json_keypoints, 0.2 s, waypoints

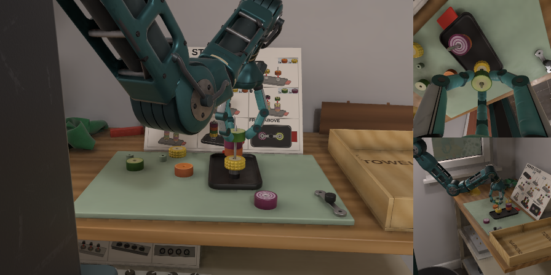R 530 -206 118, 0 0 -100, -91 -42 0, 34, tips 0 -26 152, 21 12 152, -22 13 152. Camera -232 -166 331, 96 3 -28, 3 -100 0
{"arm": {"points": [529.9, -206.6, 238.4, 554.4, -195.1, 118.4, 505.7, -217.8, 118.3], "thumb": [0.0, -25.8, 152.1], "index": [20.6, 11.9, 151.9], "middle": [-22.5, 13.0, 152.3]}}

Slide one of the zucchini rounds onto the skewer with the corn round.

{"arm": {"points": [530.0, -206.7, 233.3, 547.9, -198.2, 113.3, 512.3, -214.8, 113.2], "thumb": [0.0, -16.7, 148.9], "index": [11.6, 6.9, 147.9], "middle": [-11.5, 3.0, 147.3]}}
